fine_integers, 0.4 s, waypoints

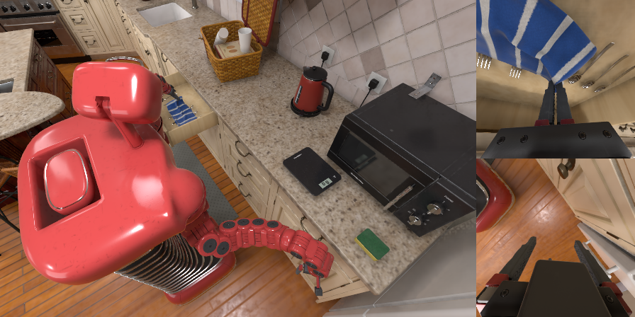R 432 -528 708, 0 0 -100, 71 -71 0, 80. L 419 798 806, 42 24 -88, -56 83 -4, 3. Camera 119 -519 1811, 29 51 -81, 84 -54 -4
43216,-52803,70799,28998,11986,-51,7975,41925,79773,80608,-7874,25262,1524,334

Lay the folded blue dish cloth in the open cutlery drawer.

43208,-52828,70790,29003,11983,-46,7975,42099,79797,80708,-7871,25254,1549,47
